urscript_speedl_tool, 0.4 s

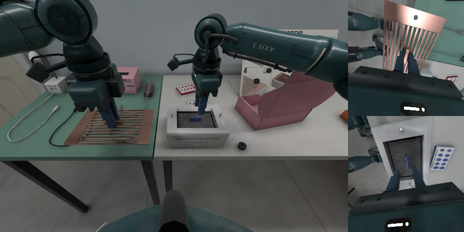R 82 277 351, 0 100 -1, -8 1 100, 33. L -149 237 247, 0 100 0, -1 0 100, 11. Base. Head 0 42. Camera 399, 0 67 74, 100 0 0

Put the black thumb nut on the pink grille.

speedl(in_tool([-0.069, -0.035, -0.033, -0.01, -0.01, -0.66]), a=5) # right
rq_move(163) # right
speedl(in_tool([-0.002, 0.001, 0.001, 0.00, 0.00, 0.00]), a=5) # left
rq_move(255) # left
set_base([0.000, 0.000, 0.000])
set_head([0.00, 0.00])
